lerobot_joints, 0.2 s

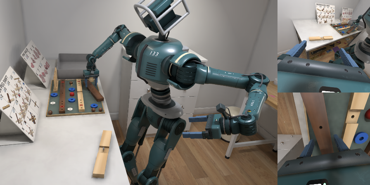R joints 74 114 -116 106 -95 50 -92, 166 -569 53, 0 0 -100, 100 -10 0, 66. L joints 89 136 -100 113 -24 77 -96, 209 426 302, 49 -79 -38, -85 -53 0, 110. Torso joints 460. Base. Camera 838 882 796, -55 -71 -44, -81 58 10
{"right_j1.pos": 74.0, "right_j2.pos": 113.6, "right_j3.pos": -115.6, "right_j4.pos": 105.8, "right_j5.pos": -95.1, "right_j6.pos": 49.7, "right_j7.pos": -91.9, "right_grip.pos": 60, "left_j1.pos": 88.9, "left_j2.pos": 135.7, "left_j3.pos": -100.3, "left_j4.pos": 113.1, "left_j5.pos": -24.1, "left_j6.pos": 77.3, "left_j7.pos": -96.3, "left_grip.pos": 100, "t1.pos": 460.3, "forward.pos": 0.0, "left.pos": 0.0, "turn_left.pos": 0.0}

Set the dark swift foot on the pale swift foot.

{"right_j1.pos": 76.1, "right_j2.pos": 110.2, "right_j3.pos": -121.6, "right_j4.pos": 102.7, "right_j5.pos": -95.9, "right_j6.pos": 45.5, "right_j7.pos": -91.0, "right_grip.pos": 60, "left_j1.pos": 89.0, "left_j2.pos": 135.6, "left_j3.pos": -100.7, "left_j4.pos": 113.1, "left_j5.pos": -24.3, "left_j6.pos": 77.2, "left_j7.pos": -96.6, "left_grip.pos": 100, "t1.pos": 462.8, "forward.pos": -0.2, "left.pos": -0.1, "turn_left.pos": 0.0}
